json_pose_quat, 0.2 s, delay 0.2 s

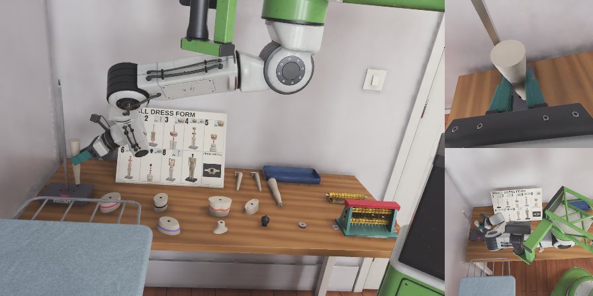R 968 126 145, 66 50 -56, 61 -79 0, 24. Base. Camera -3 776 683, 48 -79 -38, -82 -56 10
{"arm": {"position": [0.968, 0.126, 0.145], "rotation": [0.151, -0.837, -0.283, -0.444], "gripper": 0.024}, "base": [0.000, 0.000, 0.000]}

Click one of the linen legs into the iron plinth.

{"arm": {"position": [0.965, 0.142, 0.138], "rotation": [0.152, -0.836, -0.284, -0.443], "gripper": 0.000}}
